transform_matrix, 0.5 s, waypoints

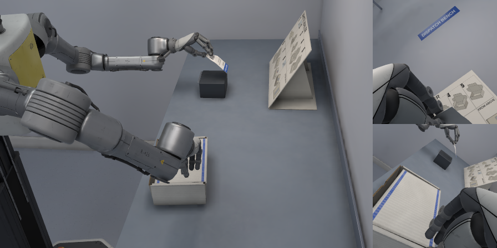R 573 -197 167, 2 7 -100, 23 97 7, 12, tips 16 37 134, 25 64 135, 7 65 135, -11 65 131. L 675 526 189, 81 -14 -56, -56 9 -83, 0, tips 17 -42 134, 25 -54 135, 7 -54 135, -11 -51 132. Base. Camera 631 -1181 988, -4 83 -56, 100 -1 -8
right matrix: -0.973 0.229 0.017 0.573 0.229 0.971 0.066 -0.197 -0.001 0.068 -0.998 0.167; gripper: 0.012; thumb: 0.016 0.037 0.134; index: 0.025 0.064 0.135; middle: 0.007 0.065 0.135; ring: -0.011 0.065 0.131
left matrix: -0.170 -0.555 0.814 0.675 -0.985 0.094 -0.142 0.526 0.002 -0.826 -0.563 0.189; gripper: 0.000; thumb: 0.017 -0.042 0.134; index: 0.025 -0.054 0.135; middle: 0.007 -0.054 0.135; ring: -0.011 -0.051 0.132
base: 0.000 0.000 0.000

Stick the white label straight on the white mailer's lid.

right matrix: -0.973 0.229 0.018 0.573 0.229 0.971 0.067 -0.196 -0.002 0.069 -0.998 0.167; thumb: 0.017 0.037 0.134
left matrix: -0.161 -0.555 0.816 0.668 -0.987 0.088 -0.135 0.493 0.003 -0.827 -0.562 0.190; thumb: 0.018 -0.059 0.127; index: 0.023 -0.045 0.131; middle: 0.006 -0.048 0.132; ring: -0.011 -0.052 0.132
